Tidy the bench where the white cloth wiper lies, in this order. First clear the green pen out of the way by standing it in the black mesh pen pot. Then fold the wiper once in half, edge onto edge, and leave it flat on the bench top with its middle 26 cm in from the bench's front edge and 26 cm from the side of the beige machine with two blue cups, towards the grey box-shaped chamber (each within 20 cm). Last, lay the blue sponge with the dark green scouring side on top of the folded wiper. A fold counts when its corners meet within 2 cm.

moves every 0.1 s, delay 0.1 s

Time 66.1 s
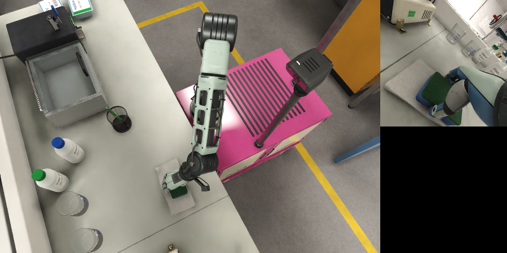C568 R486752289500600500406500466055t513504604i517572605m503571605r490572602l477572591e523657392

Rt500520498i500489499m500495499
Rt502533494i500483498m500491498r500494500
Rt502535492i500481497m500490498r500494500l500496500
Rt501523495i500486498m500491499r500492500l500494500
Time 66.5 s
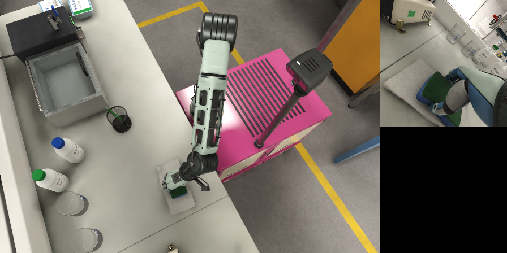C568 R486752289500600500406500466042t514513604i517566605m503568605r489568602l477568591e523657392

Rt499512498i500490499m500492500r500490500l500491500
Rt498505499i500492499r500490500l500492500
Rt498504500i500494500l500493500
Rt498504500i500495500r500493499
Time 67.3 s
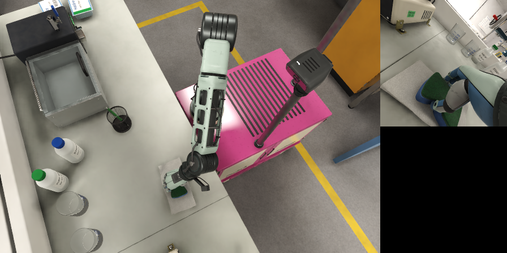C568 R486751289500600500406500466037t514511605i517562606m503560605r489558603l476557591e523657393

R492490509499498500500
R489493512500498500500t499508500
R488498512t499508500i500497500
R489504510500499500500
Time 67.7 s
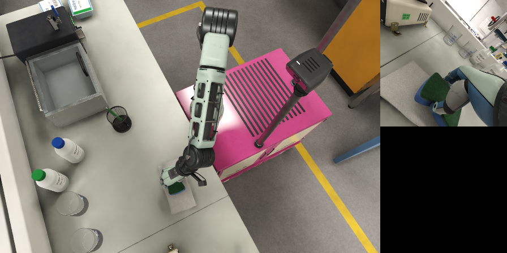C568 R482748293500600500407500464039t514509605i517562606m504560606r489558603l477557592e524657398

R491507508t499508499i500497499
R493507504
R496506502
R498505501
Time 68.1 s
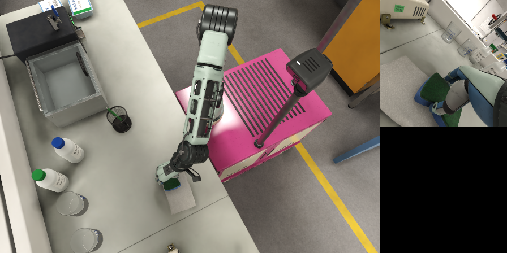C568 R478751296500600500407500464041t514508605i517562606m504560606r489558603l477557592e523657399

R499502501t498509500
hold
hold
Ri500497500m500499500
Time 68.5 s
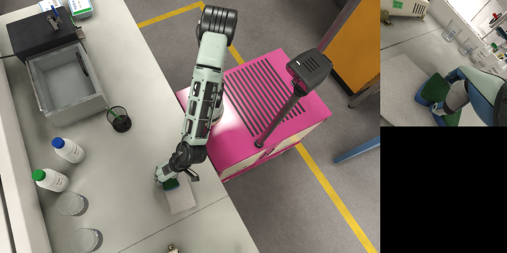C568 R477752296500600500407500464041t514507605i517562605m504560606r489557603l477557592e523657398

Rt498504500i500503500m500505500r501504501l499506501
Rt498495501i500513501m500515501r501517501l499518500
Rt498489500i500518500m500517501r501522500l499523498
Rt499489499i500517499m500518499r501518499l499521495
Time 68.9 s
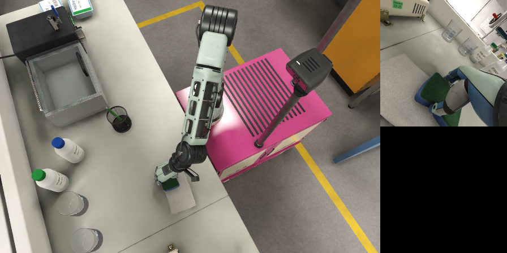C568 R477752296500600500407500464055t513503605i517571606m503570607r489568604l476568593e523657398

Rt499492498m500512498r500515497l501511496
Rt500497499i500504499m500506498r500507498
R501495501r500502499
R501489501
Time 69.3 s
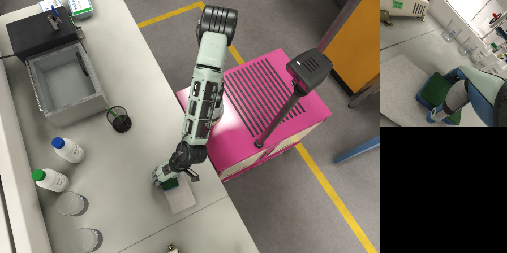C568 R477752296500600500407500464077t512494604i517584605m503584605r490585602l476584588e523657398

R501481501
R501473503
R503465507
R506460512
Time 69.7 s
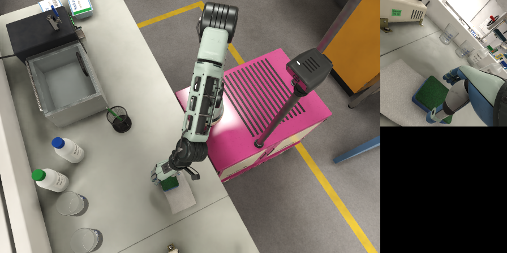C568 R477744297500600500407500464077t513494604i517584605m503584605r490584602l477584588e524656402

R508456517e503501532
R509456521e502502535
R510459522
R508466519
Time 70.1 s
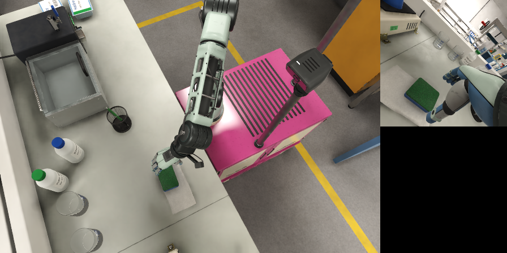C568 R481724305500600499407500464077t513494604i517584605m503584605r490584602l477584588e527657419

R506475514
R504485509
R503492504
hold
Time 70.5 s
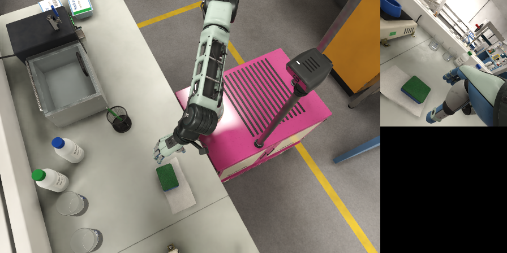C568 R483715310500600500407500464077t513494604i517584605m503584605r490584602l477584588e528658424

hold
hold
hold
hold
